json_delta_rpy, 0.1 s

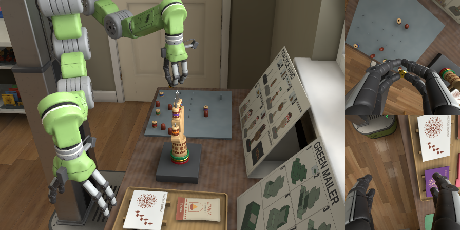R 200 -564 135, 0 1 -100, 98 -20 -1, 126, tips 18 -74 147, 18 74 147, -18 74 147, -18 -74 147. L 365 -14 184, 0 1 -100, 53 -84 -1, 0, tips 18 4 145, 18 -9 145, -18 -12 145, -18 12 146. Base. Camera 533 -1164 771, -14 84 -53, 99 13 -5

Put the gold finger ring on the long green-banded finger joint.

{"left": {"position": {"x": 3.4, "y": -17.5, "z": 9.2}, "rotation": {"roll": 0.0, "pitch": -0.1, "yaw": 3.9}}}
